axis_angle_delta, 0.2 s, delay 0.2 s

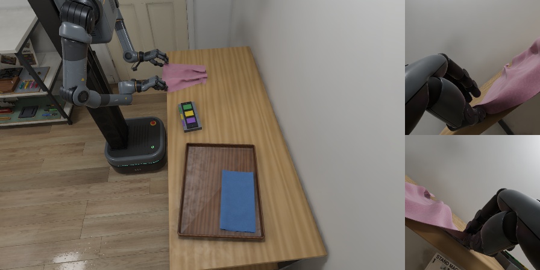R 322 -96 21, 77 -1 -64, 64 8 76, 0, tips 16 40 124, 24 50 125, 6 46 124, -14 43 56. L 323 134 22, 77 0 -64, -64 8 -76, 18, tips 17 -26 124, 25 -61 125, 6 -62 125, -13 -40 67. Base. Camera 437 -1127 953, 6 58 -81, 99 -11 -1

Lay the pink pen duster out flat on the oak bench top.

right thumb: 0.5 3.1 -1.5; index: -0.2 -1.9 -0.9; middle: 0.0 -1.2 -0.8; ring: 0.0 0.0 0.0
left position: 0.0 0.0 0.0; gripper: 0.2; thumb: 0.0 -0.8 0.0; index: -0.1 1.1 0.0; middle: 0.0 1.0 0.0; ring: 0.0 0.1 0.0
